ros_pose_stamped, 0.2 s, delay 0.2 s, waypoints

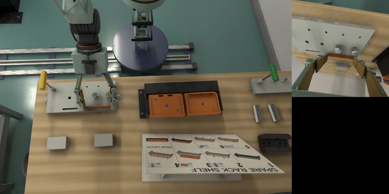R 728 -249 54, 65 0 -76, 0 100 0, 110. Base. Camera 977 -108 871, -32 8 -94, 7 100 6
pose: {position: {x: 0.7279, y: -0.2493, z: 0.0544}, orientation: {x: 0.000, y: 0.938, z: -0.001, w: 0.348}}
gripper: {position: 0.1097}
base: {forward: 0.0000, left: 0.0000, turn_left: 0.000}

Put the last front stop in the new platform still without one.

pose: {position: {x: 0.7278, y: -0.2483, z: 0.0958}, orientation: {x: -0.005, y: 0.939, z: -0.005, w: 0.344}}
gripper: {position: 0.0896}
base: {forward: 0.0000, left: -0.0009, turn_left: 0.000}
